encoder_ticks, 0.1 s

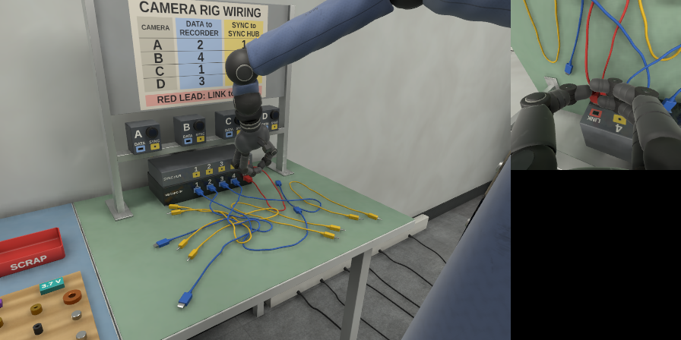R joints 104 21 -126 87 -69 -7 67, 916 -211 883, 26 -29 -92, 6 96 -29, 2, tips 0 -18 162, 15 0 158, -15 14 161. Torso joints 704. Base. Camera 63 336 1296, 78 -50 -38, -53 -85 2
3232,2286,616,3040,1261,1967,2807,2,0,-18,162,15,0,158,-15,14,161,704,0,0,2048

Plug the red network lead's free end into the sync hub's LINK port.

3231,2265,604,3026,1244,1968,2812,0,0,-5,153,15,-3,156,-15,5,157,705,0,0,2048
